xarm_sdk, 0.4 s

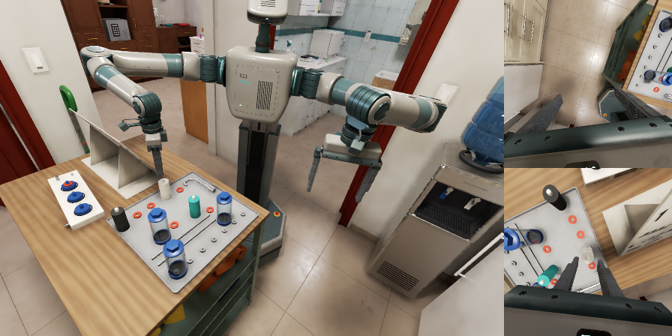R 498 -282 162, 0 -1 -100, -83 -56 0, 46. L 587 346 298, 0 0 -100, 0 -100 0, 128. Base. Camera 1125 201 727, -79 -15 -60, -24 97 8
right.set_servo_cartesian([498.3, -282.1, 162.3, 179.8, -0.6, -55.6])
right.set_gripper_position(304)
left.set_servo_cartesian([586.5, 345.8, 297.8, 180.0, 0.1, 0.0])
left.set_gripper_position(850)
base.move(0.0, 0.0, 0.0)

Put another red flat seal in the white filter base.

right.set_servo_cartesian([440.8, -243.8, 87.3, 179.8, -0.1, -51.6])
left.set_servo_cartesian([586.8, 346.0, 297.5, 180.0, 0.1, 0.0])
